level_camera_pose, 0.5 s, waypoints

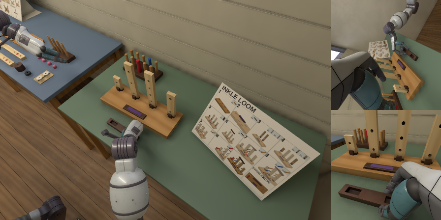R -211 835 468, -41 86 29, 57 0 82, 14, tips 21 33 153, 23 81 155, 8 54 89. L -520 557 720, 44 82 38, -75 10 66, 37, tips 21 -19 153, 21 -97 155, 9 -54 93. Base. Camera 1637, -2 81 59, 100 3 0
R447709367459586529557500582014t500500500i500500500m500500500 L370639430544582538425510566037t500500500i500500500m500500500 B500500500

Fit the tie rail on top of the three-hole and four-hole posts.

R447700364456583534556496583000t502528491i504473490m500500493 L375634424547581535435505576037t499501500i500501500
